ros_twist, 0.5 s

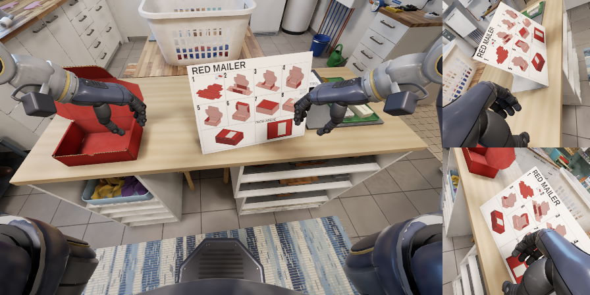R 399 -228 1112, 0 0 -100, 67 75 0, 42, tips 15 19 124, 21 76 125, 4 75 125, -13 75 121, -27 78 109. L 398 233 1112, 0 0 -100, -67 74 0, 36, tips 15 -21 124, 21 -72 125, 4 -73 125, -12 -74 121, -28 -75 109. Base. Head 0 54. Camera 106 1 1424, 58 0 -81, 0 -100 0

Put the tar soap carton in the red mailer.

right_twist: {linear: {x: 0.000, y: 0.000, z: 0.000}, angular: {x: 0.00, y: 0.00, z: 0.00}}
right_gripper: {position: 0.042}
right_thumb: {thumb_x: 0.000, thumb_y: 0.000, thumb_z: 0.000}
right_index: {index_x: 0.000, index_y: 0.000, index_z: 0.000}
right_middle: {middle_x: 0.000, middle_y: 0.000, middle_z: 0.000}
right_ring: {ring_x: 0.000, ring_y: 0.000, ring_z: 0.000}
right_little: {little_x: 0.000, little_y: 0.000, little_z: 0.000}
left_twist: {linear: {x: 0.000, y: 0.000, z: 0.000}, angular: {x: 0.00, y: 0.00, z: 0.00}}
left_gripper: {position: 0.036}
left_thumb: {thumb_x: 0.000, thumb_y: 0.000, thumb_z: 0.000}
left_index: {index_x: 0.000, index_y: 0.000, index_z: 0.000}
left_middle: {middle_x: 0.000, middle_y: 0.000, middle_z: 0.000}
left_ring: {ring_x: 0.000, ring_y: 0.000, ring_z: 0.000}
left_little: {little_x: 0.000, little_y: 0.000, little_z: 0.000}
cmd_vel: {linear: {x: 0.063, y: -0.322}, angular: {z: -0.074}}
head: {pan: 0.00, tilt: 0.00}
